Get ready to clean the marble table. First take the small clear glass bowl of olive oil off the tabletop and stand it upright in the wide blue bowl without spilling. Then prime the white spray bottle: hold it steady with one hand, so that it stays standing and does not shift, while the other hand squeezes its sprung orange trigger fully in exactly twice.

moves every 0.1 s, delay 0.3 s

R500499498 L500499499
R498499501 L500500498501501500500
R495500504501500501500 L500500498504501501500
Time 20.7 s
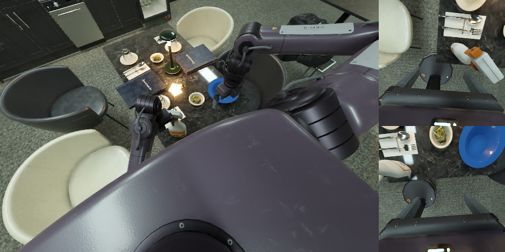C566 R542634342500600500582500557110e605540313 L468645308500600500582500557110e454620223

R493501507502501501500 L500500499506502502500
R492501509503501501500 L500500499507502502500
R490501511503501501500 L501500499507502501500
R489501512503501502500 L501500499508503502500
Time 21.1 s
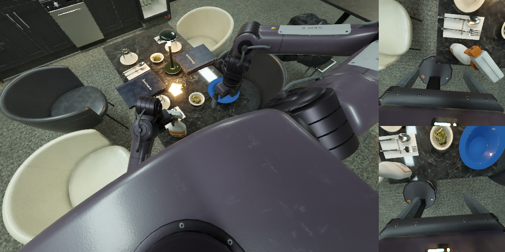C566 R541634344499600501582500557110e604541313 L468645308499600504583499556110e453620222

R488501514504501502500 L501500500510504502500
R487502515504501502500 L501500500511504502500
R486502516504502502500 L501500500511504503500
R485502518505502502500 L501500500512504503500
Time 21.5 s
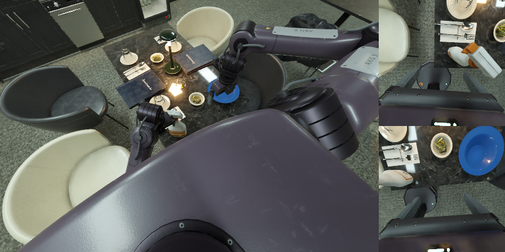C566 R537635350497600505583500555110e603547316 L468645308496599516585495552110e449621218

R484502518505502502500 L502500501512504503500
R484502518505502502500 L502500501513504503500
R483502520505501503500 L502500501514505504500
R483502521505501503500 L503500501514505504500
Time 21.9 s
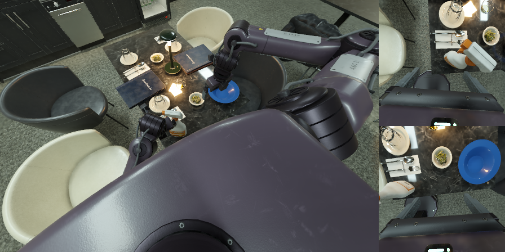C566 R530637358494599511585499553110e600555319 L469646309494594533589490545110e441621211

R483503521505502502500 L503500501514505503500
R482503522505502502500 L504499501514505503500
R482502522506502503500 L504500501514505503500
R482502522506502503500 L504501501514506503500
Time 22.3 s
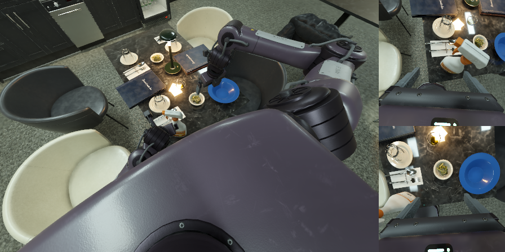C566 R522638369490598519586498550110e594565323 L470646310491583555593487535110e416613212

R483503522506502503500 L505502501514506503500e475458546
R482502523506502503500 L505502500515505504500e490462550
R482502522505502503500 L504502500515505504500e504471548
R482502521505502503500 L502502500514505504500e513484537
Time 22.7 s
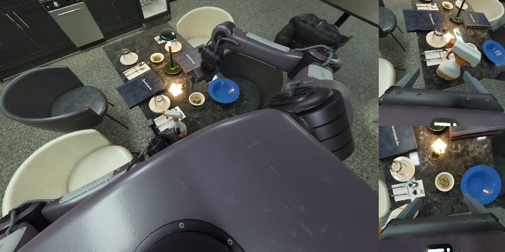C566 R515640378487596526588498548110e590569325 L472646311492571570595485526110e401599225

R482501521506502503500 L502502500514505504500e518499523
R482501520506502503500 L503502500514505504500e518512509
R483501519505502503500 L503501500514504504500e514518497
R484501519505502502500 L503501500514504504500e511520490
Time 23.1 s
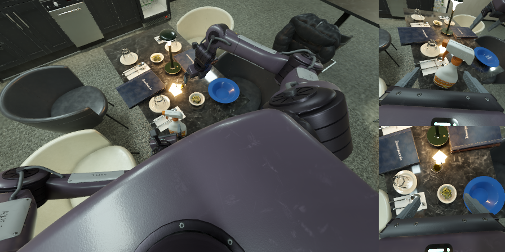C566 R506641390484592535589499545110e582576327 L474647312496551586598487513110e404586247

R484501519505501502500 L504501501513504503500e508519487
R484501518505501503500 L504502501512504503500e506518486
R486501517505502503500 L503501501512504503500e506516486
R487502516504502502500 L503501500512504503500e506514486
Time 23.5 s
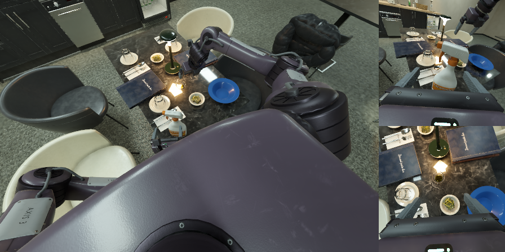C566 R497644396482589541590499543110e575579328 L473649312499534594599490505110e406594244

R486501515504501502500 L503501500511504503500e506513486
R487500514504501502500 L503502501510503502500e506512487
R489500512503501502500 L503502501509503502500e506510489
R491500511503501502500 L502501500508503502500
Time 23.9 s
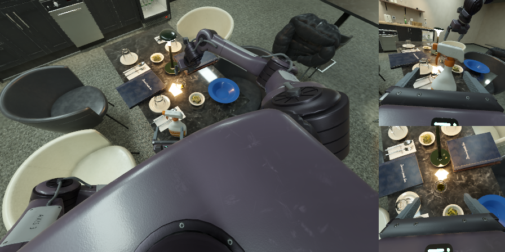C566 R490645406479585548591499541110e568582330 L475650313504515599600495497110e410603236

R492499509503501501500 L502500499506502502500e504506494
R493499508503501501500 L502500499505502501500
R495499504 L500501499504502501500e502504495
L500500499
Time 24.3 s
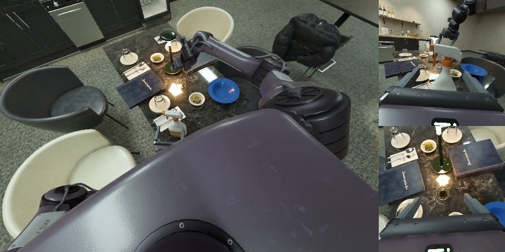C566 R486645411478583552592500539110e564583331 L476651314508503600600499492110e413607233

hold
hold
hold
hold
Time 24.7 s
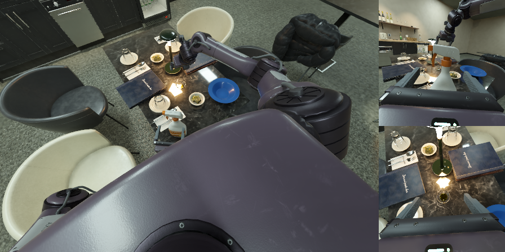C566 R486644414478582553592500539110e565583332 L478650315509500600600500491110e415607232

L500499498
R499498498
R499497497
L499499498
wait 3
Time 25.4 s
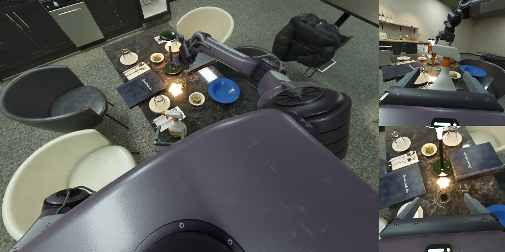C566 R487644414478582553592500539110e565583332 L478650315510500600600500490110e415607233

R500501499 L500499499
R500503499e497503501 Le499503502
R500506498e498507501 Le497505502
R500507498e498510501 Le495506502
R500510499e498512501 L500498499e494507503
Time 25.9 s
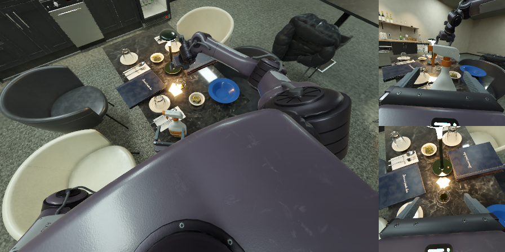C566 R487645414478582553592500539110e565583332 L478650315510500600600500490110e415607233

R500512499e497514501 L500498498e494509503
R500514498e497516501 Le493510503
R500516498e497518501 Le492510503
R500517499e497520501 Le493512503
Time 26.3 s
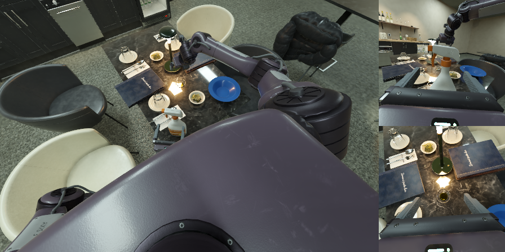C566 R486649409478582553592500539110e564587328 L477649311510500600600500490110e411609229

R500518499e497521501 Le493513503
R500519498e497521501 Le493513503
R500520498e497521501 Le493513503
R500520498e497521501 Le494513503
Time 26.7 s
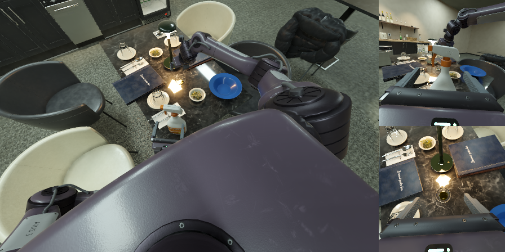C566 R487644410478582553592500539110e566581329 L479636311509500600600500491110e411601230

R500520499e497521501 Le494513503
R500519499e497521501 Le494513503
R499518499e497521501 Le494513503
R499516498e498520501 Le495513503
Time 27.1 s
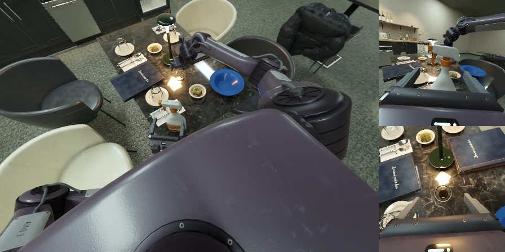C565 R484645417479582553593500537110e561581334 L474627318511500599599500489110e401598239

R500514498e498517501 Le496512502
R501513499e498515500 L500500499e497510502
R500512499e497513500 Le498508502
R500510498e497511500 Le498507502
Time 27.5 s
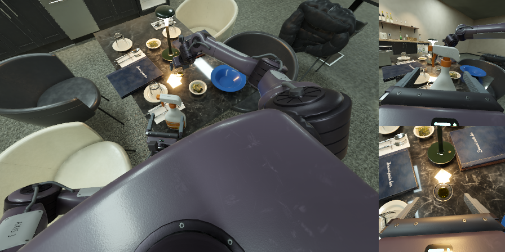C566 R487645415478582553592500539110e566582334 L479619317509500600600500491110e405596237

R500507498e497508501
R500504499e497505501
Re497503501
hold
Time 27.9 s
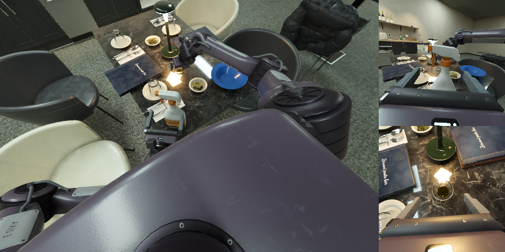C566 R490646414477582553592500539110e569584333 L482615315509500600600500491110e407596236

hold
R500501500
R499504501500500500497
R498506503
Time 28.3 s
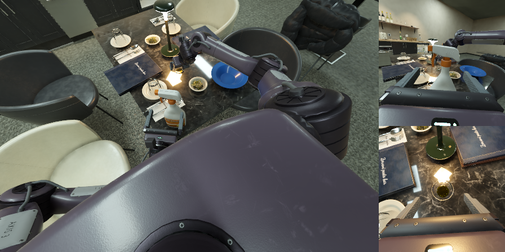C566 R488648414478582553593500538110e565587331 L478617315511500599599500489110e401598237

R497507504500500500495
R497508504
R497509504501500500497
R498509506
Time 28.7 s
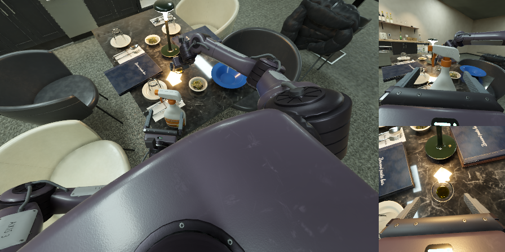C566 R487651415478582553593500538108e564587332 L478617315510500599599500490110e401598238

R498509506
R497509507
R497509507500500500495
R497509506
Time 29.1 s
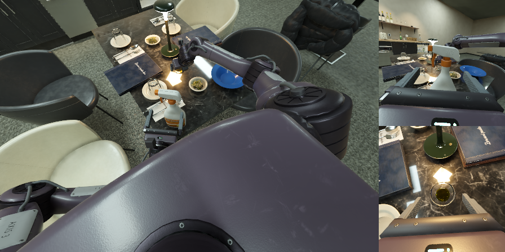C566 R486656418478582553593500538102e560589332 L478617315510500599599500490110e401598237

R498509505
R498508504
R498506505500500500497
R498505504
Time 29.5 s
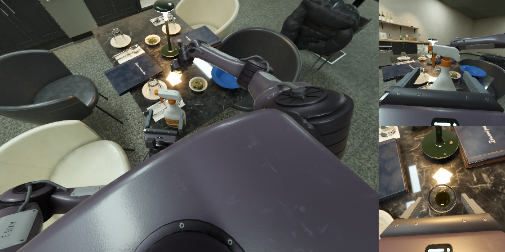C566 R485661422478582553593500538097e555590332 L478617315510500599599500490110e401598237

R499504502
hold
hold
hold
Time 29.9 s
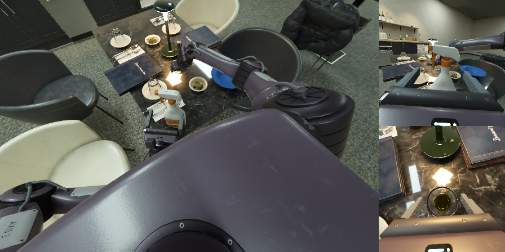C566 R484663424478582553593500538094e552590333 L478617315510500599599500490110e401598237

R500499499
hold
R499499498500500500494
hold
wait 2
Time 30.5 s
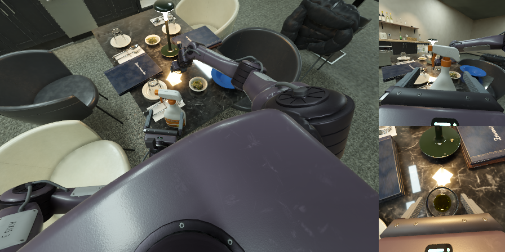C566 R484664424478582553593500538094e551590333 L478617315511500599599500489110e401598237

R500498499501500500494
hold
R501499499500500500494
hold
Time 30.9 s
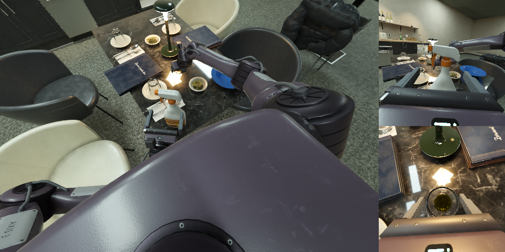C566 R484664424478582553593500538082e551590333 L478617315511500599599500489110e401598237

R499498498500500500494
hold
hold
hold
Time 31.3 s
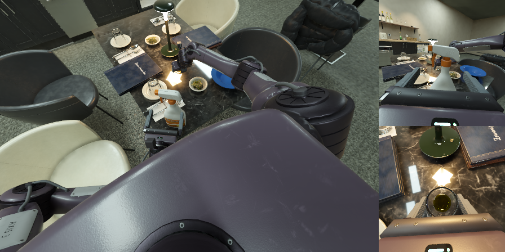C566 R484664424478582553593500538074e551590333 L478617315511500599599500489110e401598237

R501498499500500500494
hold
R500498499
hold
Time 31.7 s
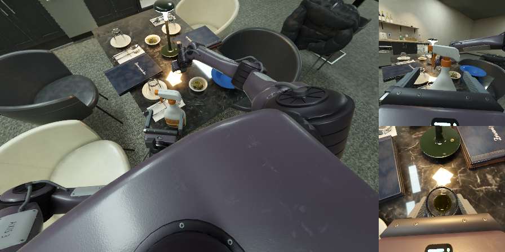C566 R484664424478582553593500538074e551590333 L478617315511500599599500489110e401598237

R499497498
R500495498
R500494499
R500494499
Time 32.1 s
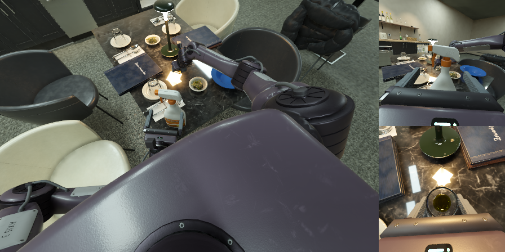C566 R484664424478582553593500538074e551590333 L478617315511500599599500489110e401598237

R500493498
R500491498
R500490498
R501488499
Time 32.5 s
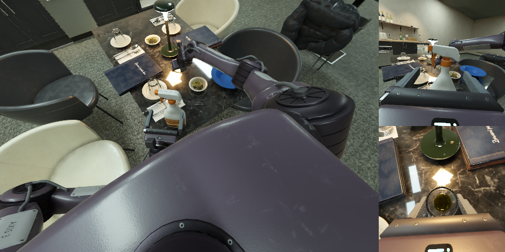C566 R484661424478582553593500538074e552589333 L478617315511500599599500489110e401598237

R502488499
R502487499
R501486498
R503486498
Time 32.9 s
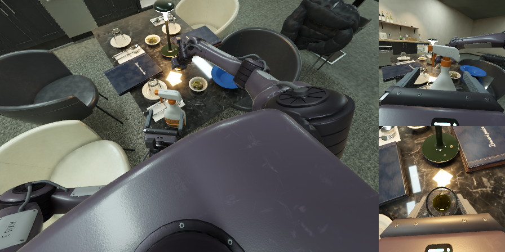C566 R484658424478582553593500538074e553589333 L478617315511500599599500489110e401598237

R504486498
R506486497
R508486497
R511486497
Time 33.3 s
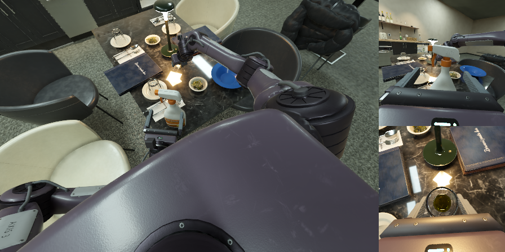C566 R485652424478582553593500538074e555587334 L478617315511500599599500489110e401598237

R514487496e512493500
R517488495e515493499
R521488494e518493498
R524489494
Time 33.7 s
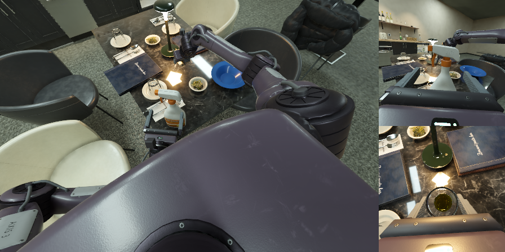C566 R490646423478582553593500538074e562585333 L478617315511500599599500489110e401598237

R528490494
R531491493
R534492492
R537494491
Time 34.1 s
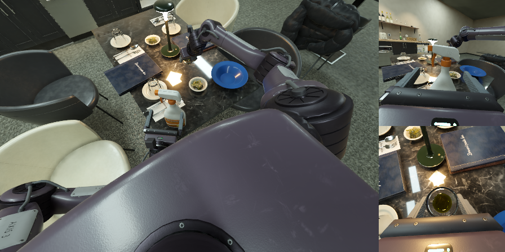C566 R499642421478582553593500538074e569583332 L478617315511500599599500489110e401598237

R539496490
R539496490
R540498490
R540499491
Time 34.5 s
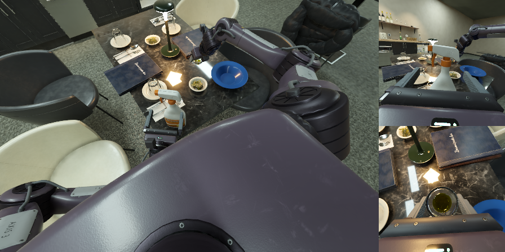C566 R515640418478582553593500538074e581578328 L478617315511500599599500489110e401598237

R539501491
R538502492
R536503492
R532504492
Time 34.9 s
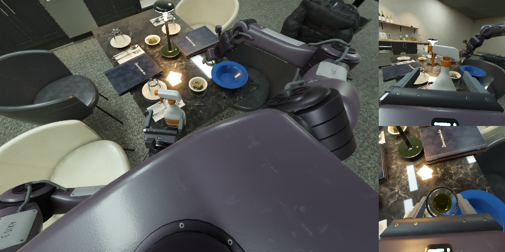C566 R533640414478582553593500538074e594569321 L478617315511500599599500489110e401598237

R529506493
R526506494
R522507494
R519507495
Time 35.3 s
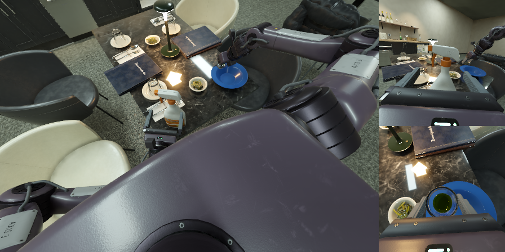C566 R549642411478582553593500538074e602556315 L478617315511500599599500489110e401598237

R515508496
R512508497
R509509497
R507509497
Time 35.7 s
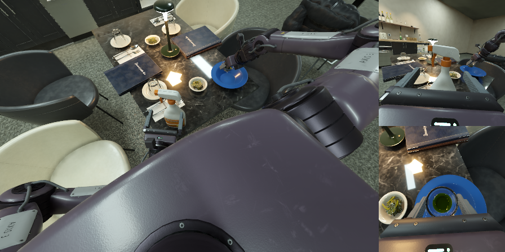C566 R557645410478582553593500538074e603551314 L478617315511500599599500489110e401598237

R505508497
R504507497
R502507498
R501507498
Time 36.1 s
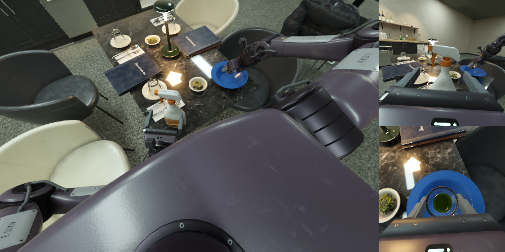C566 R561650409478582553593500538074e603552314 L478617315511500599599500489110e401598237

R501506498
R501505499
R500505499
R499504498
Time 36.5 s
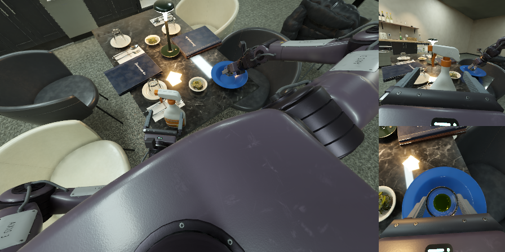C566 R562654408478582553593500538074e603554314 L478617315511500599599500489110e401598237

R500503498
R500502499
R500501499
R500500499
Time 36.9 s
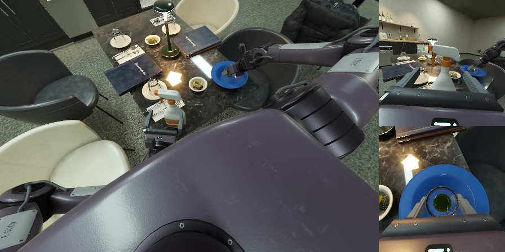C566 R562656408478582553593500538074e603556315 L478617315511500599599500489110e401598237

hold
hold
R500499498
hold
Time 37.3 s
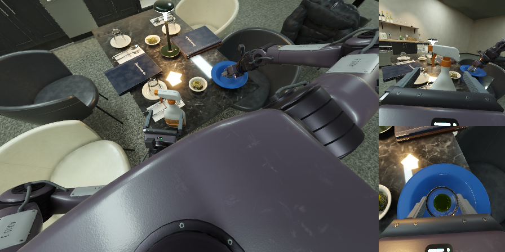C566 R562658409478582553593500538074e602557315 L478617315511500599599500489110e401598237

R500499499
hold
hold
hold
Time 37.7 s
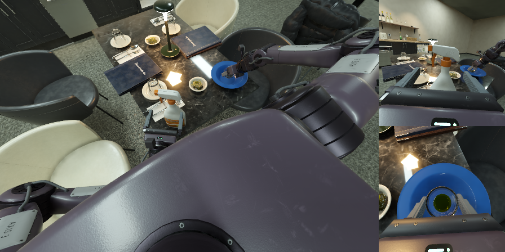C566 R562658408478582553593500538074e602557315 L478617315511500599599500489110e401598237

hold
R499499498
R499500498
R500502498
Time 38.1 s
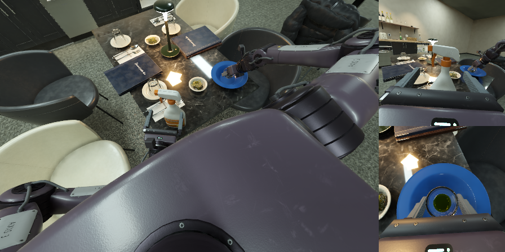C566 R562658409478582553593500538074e602557315 L478617315511500599599500489110e401598237

R500503499
R500503499
R500504498501501500500
R500505498
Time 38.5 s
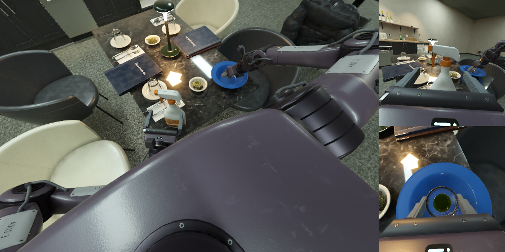C566 R562659408478582553593500538074e602558315 L478617315511500599599500489110e401598237

R499504498
R499503498
R500503498
hold
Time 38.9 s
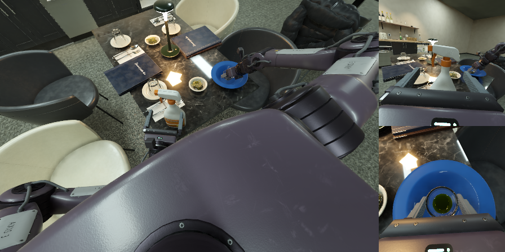C566 R562661408479582554593500537074e602559315 L478617315511500599599500489110e401598237

R501500499
hold
hold
hold
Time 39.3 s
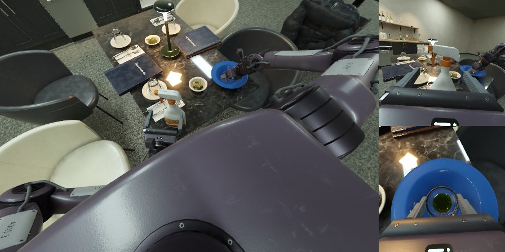C566 R562663408479582554593500537074e602560315 L478617315511500599599500489110e401598238

hold
hold
R500501498500500500514
hold
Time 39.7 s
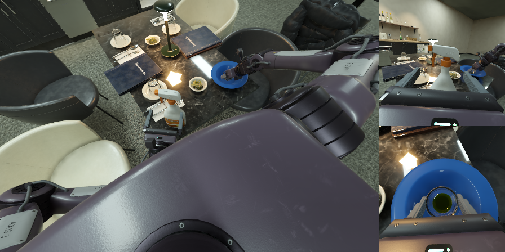C566 R564659410478582553592500539074e605557318 L481614316509500600600500491110e406595237

hold
hold
hold
hold
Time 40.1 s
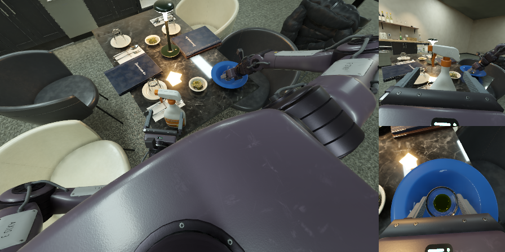C566 R564660410478581554592500539079e606557318 L481614316509500600600500491110e406595237

R500497499
R500495499
R500492499
R500489498
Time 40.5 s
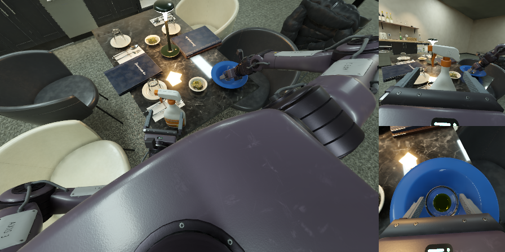C566 R562663408479582554593500537088e602561315 L478617315511500599599500489110e401598237

R500487497
R500486496499499500500
R501485496
R501484495
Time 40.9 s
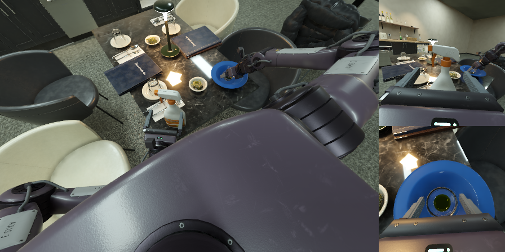C566 R562660408479582554593500537088e602558315 L478617315511500599599500489110e401598237

R502485494
R502486493
R502487493
R502489494
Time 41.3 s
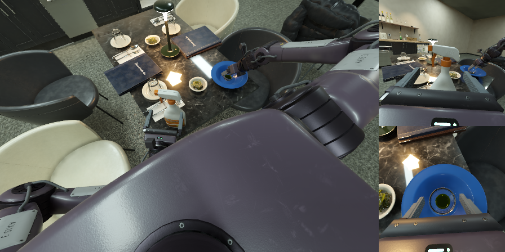C566 R562654407478582553593500538088e603552314 L478617315510500599599500490110e401598237

R501491495
hold
R500498498
hold
